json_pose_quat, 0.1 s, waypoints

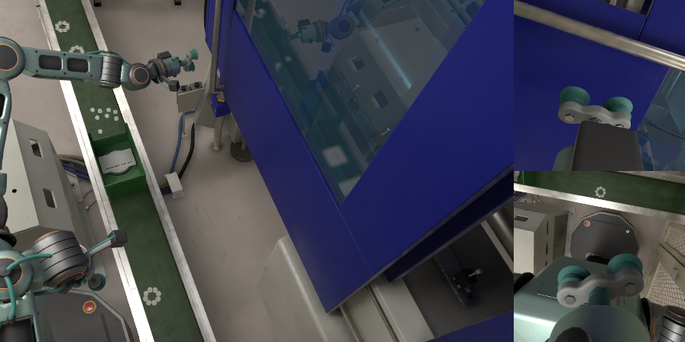R 277 -35 786, 10 14 -99, 42 -91 -8, 40. L 700 549 583, 96 21 -20, 19 4 98, 40. Camera 355 -349 1723, 29 38 -88, 91 -39 13
{"right": {"position": [0.277, -0.035, 0.786], "rotation": [0.056, -0.974, -0.210, -0.063], "gripper": 0.040}, "left": {"position": [0.700, 0.549, 0.583], "rotation": [0.395, 0.487, 0.602, 0.495], "gripper": 0.040}}

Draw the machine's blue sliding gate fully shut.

{"right": {"position": [0.277, -0.034, 0.786], "rotation": [0.056, -0.974, -0.211, -0.063]}, "left": {"position": [0.695, 0.550, 0.581], "rotation": [0.393, 0.488, 0.605, 0.491]}}
